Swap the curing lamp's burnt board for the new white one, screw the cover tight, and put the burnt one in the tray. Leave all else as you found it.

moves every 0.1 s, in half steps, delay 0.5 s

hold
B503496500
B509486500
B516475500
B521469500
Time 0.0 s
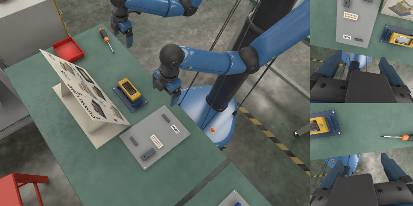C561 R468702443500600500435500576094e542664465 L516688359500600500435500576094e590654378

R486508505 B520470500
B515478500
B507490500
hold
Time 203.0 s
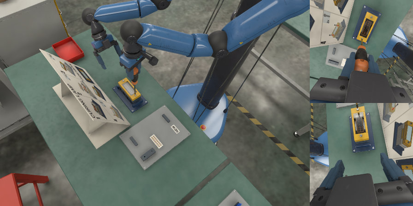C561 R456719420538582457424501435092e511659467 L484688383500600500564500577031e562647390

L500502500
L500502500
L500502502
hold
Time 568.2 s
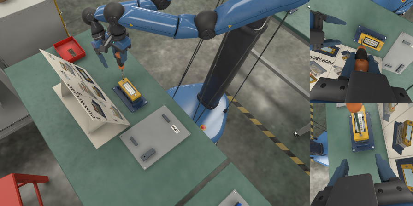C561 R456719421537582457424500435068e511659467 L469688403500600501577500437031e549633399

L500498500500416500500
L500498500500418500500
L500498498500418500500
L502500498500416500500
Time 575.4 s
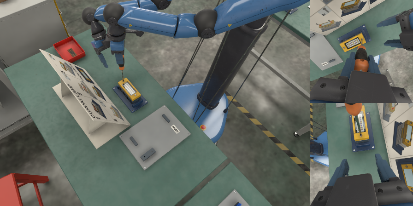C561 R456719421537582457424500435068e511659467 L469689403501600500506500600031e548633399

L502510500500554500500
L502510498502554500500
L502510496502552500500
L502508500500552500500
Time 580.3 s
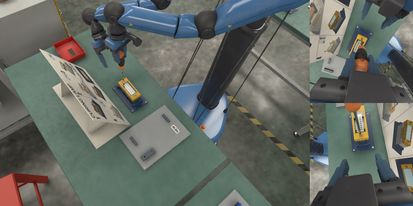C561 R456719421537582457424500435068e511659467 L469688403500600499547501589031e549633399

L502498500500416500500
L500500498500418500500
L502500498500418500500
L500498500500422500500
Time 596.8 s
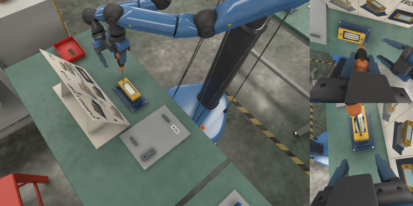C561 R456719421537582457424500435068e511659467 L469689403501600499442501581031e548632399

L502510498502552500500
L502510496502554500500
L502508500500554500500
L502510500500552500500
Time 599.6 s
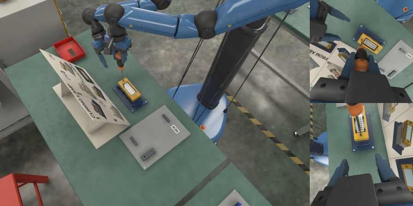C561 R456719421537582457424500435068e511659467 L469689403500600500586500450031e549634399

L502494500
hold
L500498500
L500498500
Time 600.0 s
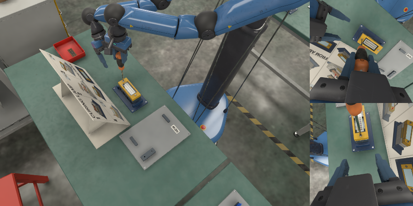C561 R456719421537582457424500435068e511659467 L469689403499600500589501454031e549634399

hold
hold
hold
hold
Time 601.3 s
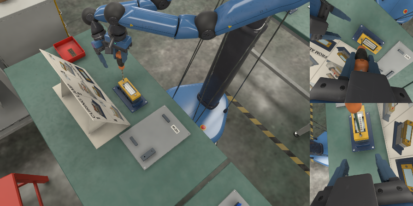C561 R456719421537582457424500435068e511659467 L469688403499600500594501465031e549634399

L500498502498416500500
L502500502498418500500
L502498500500416500500
L500498498500416500500
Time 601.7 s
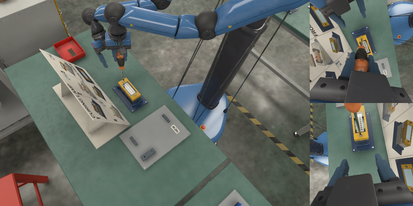C561 R456719421537582457424500435068e511659467 L469688403500600500596500526031e549633399

L500498502498416500500
L500498502498416500500
L502500498500418500500
L502500498500418500500
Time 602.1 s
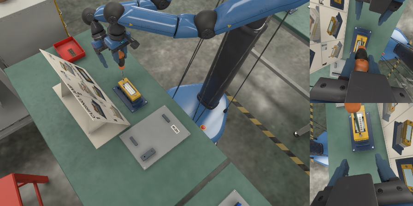C561 R456719421537582457424500435068e511659467 L469688403501600499562500579031e548633399

L502500500500416500500
L500498500500416500500
L500498502498416500500
L502498502498416500500
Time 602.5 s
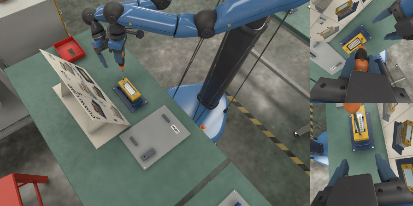C561 R456719421537582457424500435068e511659467 L469688403501600499502501600031e548633399

L502500500500418500500
L502500500500436500500
L500498500500470500500
hold
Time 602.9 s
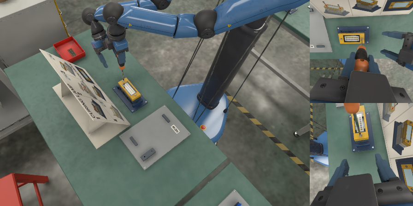C561 R456719421537582457424500435068e511659467 L469688403502600499441501581031e548632399

hold
L502500500500500500500
hold
hold
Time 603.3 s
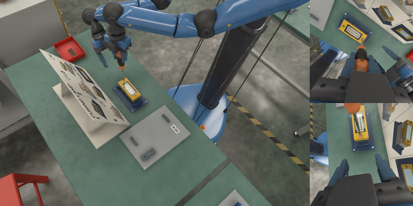C561 R456719421537582457424500435068e511659467 L469688403502600500409502541031e548632399

L500498500
hold
hold
hold
L498498500
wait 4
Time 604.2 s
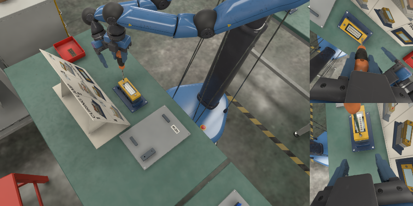C561 R456719421537582457424500435068e511659467 L469688403502600500408502540031e548632399

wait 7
L500500502
hold
L500498500
hold
hold
hold
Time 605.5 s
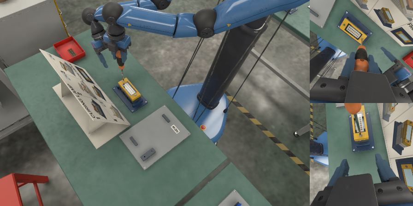C561 R456719421537582457424500435068e511659467 L469688403502600500408502540031e547632399

L500500500
L500502500
L500504500
L500504500
L500504500
L500504500
L500506500
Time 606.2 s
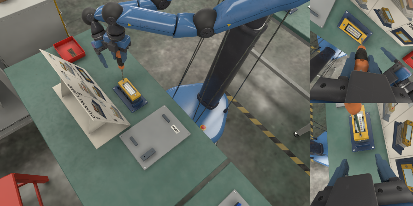C561 R456719421537582457424500435068e511659467 L468688403502600500408502540031e547632399

hold
hold
L500504500
hold
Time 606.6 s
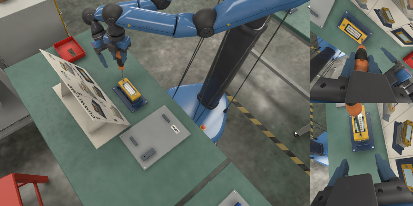C561 R456719421537582457424500435068e511659467 L468689403502600500408502540031e547631399

hold
L502506500
hold
L500508500
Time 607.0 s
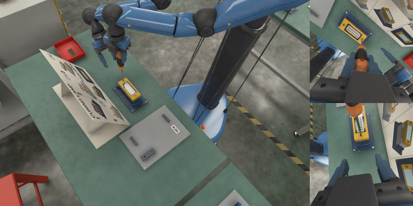C561 R456719421537582457424500435068e511659467 L468689403502600500408502540031e547631399

L500508500
L500508500500512500500
L500510502500532500500
L504510502500546502500
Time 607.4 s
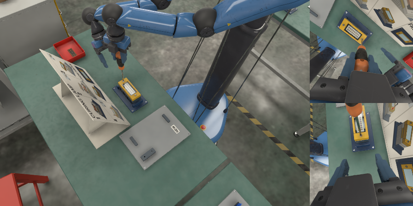C561 R456719421537582457424500435068e511659467 L468689403502600500408502540031e547631399

L504508502500552502500
L500508498502554500500
L502508498502554500500
L502510498502552500500
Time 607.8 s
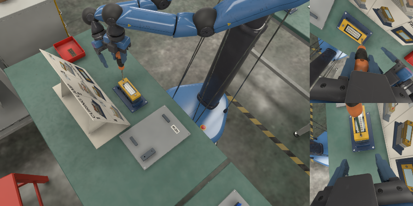C561 R456719421537582457424500435068e511659467 L468689403502600499413502550031e547631399

L502510500500552500500
L502510500500554500500
L502510500500554500500
L502510500500552500500
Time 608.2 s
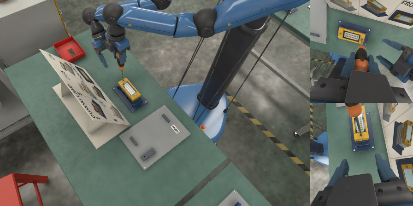C561 R456719421537582457424500435068e511659467 L469689403501600499440501580031e548632399

L502510500500552500500
L502510500500554500500
L500510500500554498500
L500510500500554498500
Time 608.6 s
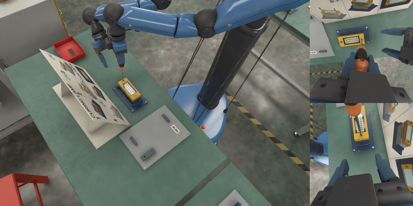C561 R456719421537582457424500435068e511659467 L469689403501600499476501597031e548632399

L504510496502552500500
L504510496502552500500
L504510500500554500500
L504510500500554500500
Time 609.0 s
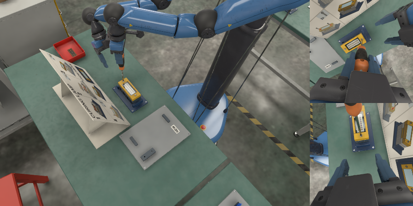C561 R456719421537582457424500435068e511659467 L468689403501600499516501599031e548632399

L504510500500552500500
L500510500500552498500
L500510500500554498500
L504510500500554500500
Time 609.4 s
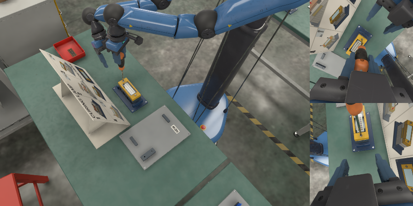C561 R456719421537582457424500435068e511659467 L469689403500600499553501585031e548633399

L504510500500552500500
L500510500500552498500
L500510500500554498500
L504510500500554500500
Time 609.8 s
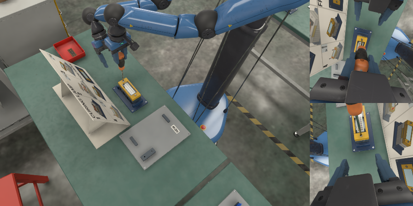C561 R456719421537582457424500435068e511659467 L468689403500600499582500557031e548633399

L504510500500554500500
L504510500500554500500
L500510500500554498500
L500510500500554498500
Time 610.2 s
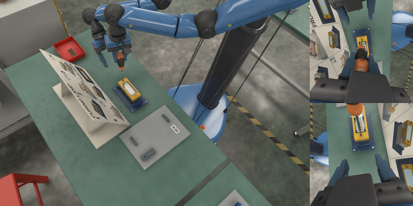C561 R456719421537582457424500435068e511659467 L469689403500600500598500521031e548633399

L504510496502554500500
L504504496502542500500
L500500500500496500500
hold
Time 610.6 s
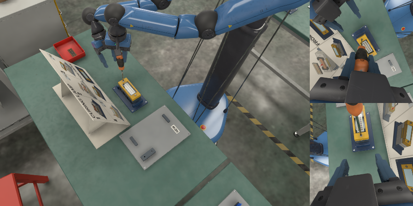C561 R456719421537582457424500435068e511659467 L469689403500600500598500482031e548633399

hold
L500500500
hold
hold
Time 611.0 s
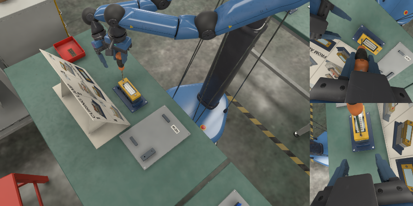C561 R456719421537582457424500435068e511659467 L469689403500600501592501462031e549634399

L500504500
L500508500
L500512500
hold
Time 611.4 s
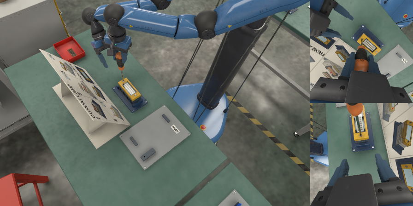C561 R456719421537582457424500435068e511659467 L469689403500600500593501464031e549633399

L500514500
hold
L500516500500502500500
L500516500500504500500
L500516500500506500500
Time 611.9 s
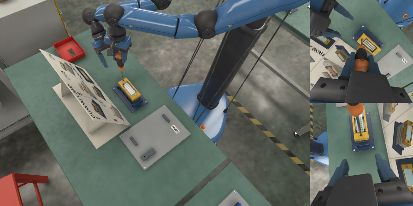C561 R456719421537582457424500435068e511659467 L469689403500600500593500464031e548633399

L502516500500506502500
L502516500500506502500
L498516500500506500500
L500514500500506500500
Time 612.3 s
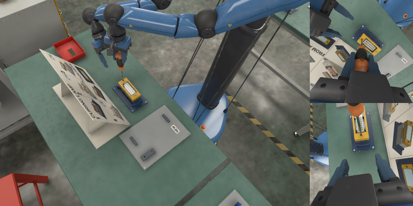C561 R456719421537582457424500435068e511659467 L469689403500600500593500464031e548632399

L502516500500506502500
L502516496502506502500
L498516496502508500500
L498516500500508500500
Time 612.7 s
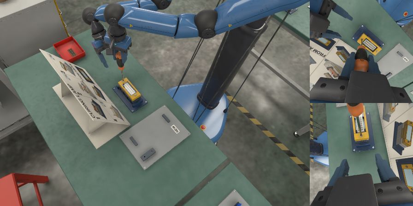C561 R456719421537582457424500435068e511659467 L469689403500600500592500460031e548632399

L502514502498508502500
hold
L498516500500506500500
L498516498
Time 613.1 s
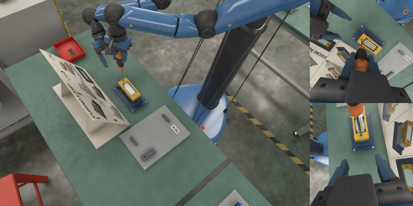C561 R456719421537582457424500435068e511659467 L469689403500600501590500457031e548632399

hold
L502516500500506502500
hold
hold
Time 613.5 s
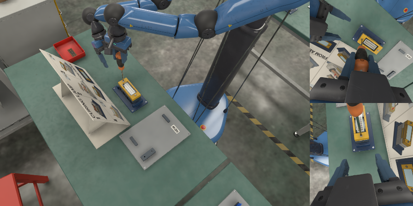C561 R456719421537582457424500435068e511659467 L469689403500600500589500454031e548632399

L498516500500504500500
hold
L502516500500506502500
hold
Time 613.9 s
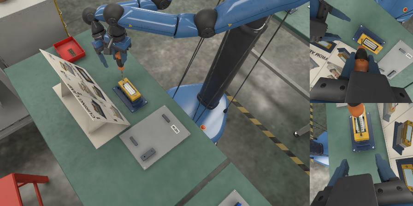C561 R456719421537582457424500435068e511659467 L469689403500600500588500452031e548633399

hold
L498516496502506500500
hold
hold
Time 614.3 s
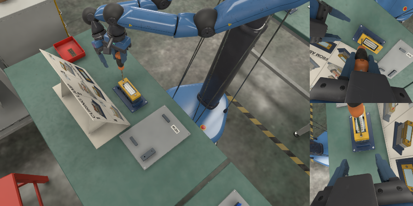C561 R456719421537582457424500435068e511659467 L468689403500600500587500451031e548632399

L502516498500504502500
L502516498500506502500
hold
L498516502498506500500
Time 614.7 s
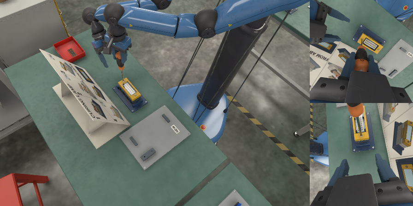C561 R456719421537582457424500435068e511659467 L469689403500600500586500449031e548632399

L498516502498508500500
L502516498500508502500
L502516498500506502500
L500516500
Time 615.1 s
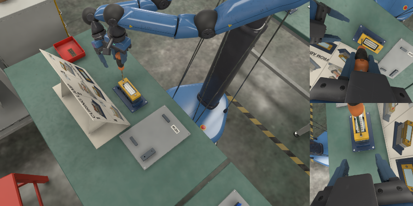C561 R456719421537582457424500435068e511659467 L469689403500600501586500448031e548633399

hold
L502514498500506502500
hold
L498516498500506500500
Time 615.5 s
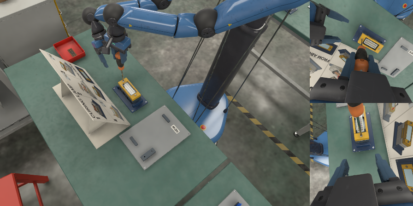C561 R456719421537582457424500435068e511659467 L469689403500600500584500446031e548633399

L498516498500508500500
L502516498500508502500
hold
L498516502498506500500
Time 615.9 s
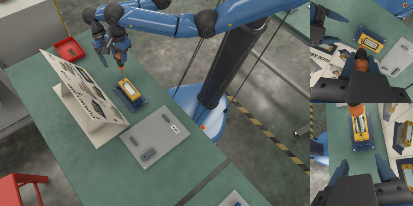C561 R456719421537582457424500435068e511659467 L469689403500600500583501445031e548633399

hold
L502516498500506502500
hold
hold
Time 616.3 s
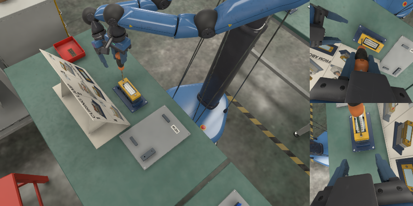C561 R456719421537582457424500435068e511659467 L469689403500600501582501443031e548633399

L498516498500506500500
hold
hold
L502516502498506502500
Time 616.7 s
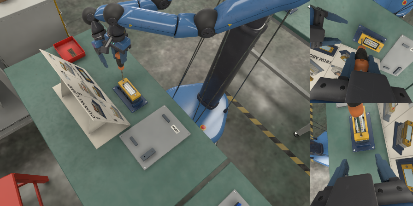C561 R456719421537582457424500435068e511659467 L469689403500600500581500441031e548633399

hold
L502516498500506502500
L498500500500500500500
L498500500
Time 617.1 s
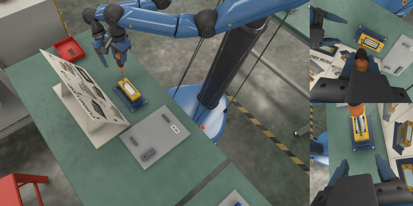C561 R456719421537582457424500435068e511659467 L469689403500600501580500440031e548632399

hold
hold
hold
R504494500496504498500 L502492500
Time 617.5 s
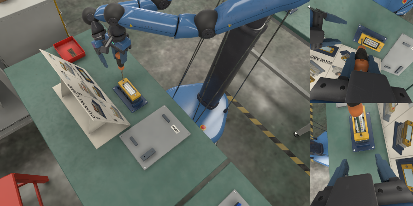C561 R456719421537582457424500435068e511659467 L469689403500600500579501439031e548633399

R504488500490508497500 L500482500
R506482502484512495500 L498474502500498500500
R510476503480516493500 L500478506500494500500
R512474503478518493500 L501486510500490500500
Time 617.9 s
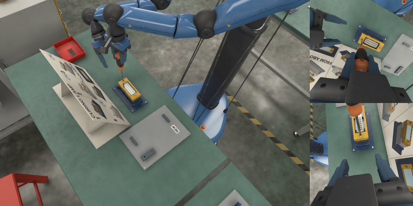C561 R456719421537582457424500435068e511659467 L468689403500600500580500440031e548633399

R512472503476518493500 L499490512500486500500
R512472503473518491500 L499494512500484500500
R512472501473520491497 L499498512500482500500
R510472501473520491500 L497498512500482500500
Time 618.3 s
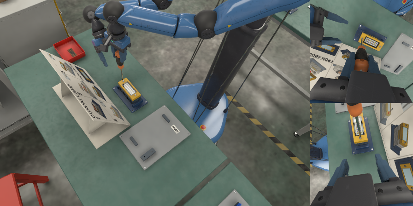C561 R457716421536577447420497441068e514661470 L468686403500600500580500441031e548633399

R510470503473520491500 L497496514500482500500
R510470503475520491500 L497496514500484500500
R510470503475518491500 L497498514500484500500
R510470505473518491500 L499498514500482500500
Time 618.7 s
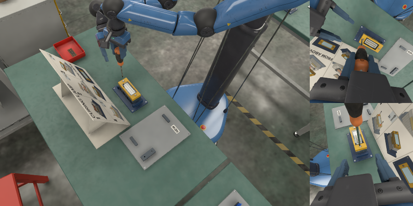C561 R459710422531563429412492454068e521664474 L468684406500600500587500450031e548632401

R510470505473520491500 L499498514500482500500
R510470503473520491500 L499498514500484500500
R508470506473518491497 L503498514500484502500
R508470508475520491497 L503496514500482502500
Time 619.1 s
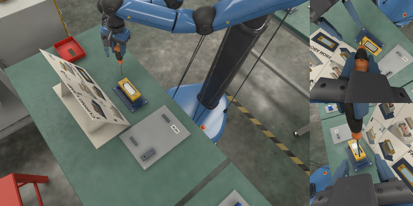C561 R461703422522546414405490470065e529666476 L467684409500600500592500462031e546630402

R510470507475520491500 L499498512500482500500
R510472505476518493500 L499498512500484500500
R506476506478516493500 L499498512500486500500
R504480506482514495500 L497498510500490500500
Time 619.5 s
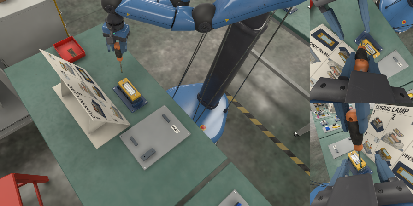C561 R463696423511526404401492486065e537667478 L467684412500600500597500474031e547630404

R504484504488510497500 L498498508500492500500
R504490502494504498500 L500498504
hold
R500500500
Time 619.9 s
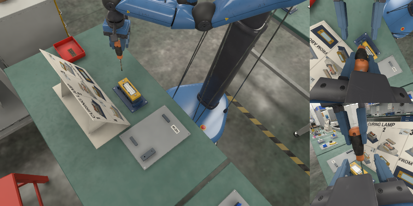C561 R465690425498508400400497502062e545668478 L467683415499600500599501487031e546629405

hold
hold
R502500494
R501500488
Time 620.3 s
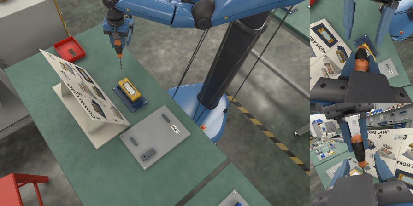C561 R466687426492501400400500508062e548668477 L466683416499600500600501492031e546629406

R501500480
R503500474
R502500470
R500500470
R500500470
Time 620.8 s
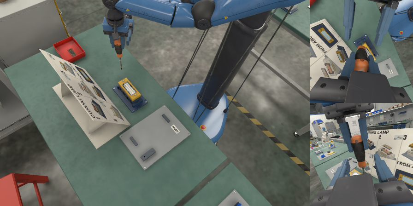C561 R466688425492501400400500508062e548668477 L466683416499600500600501492031e546629406

R500500472
R501500478
R499500484
hold
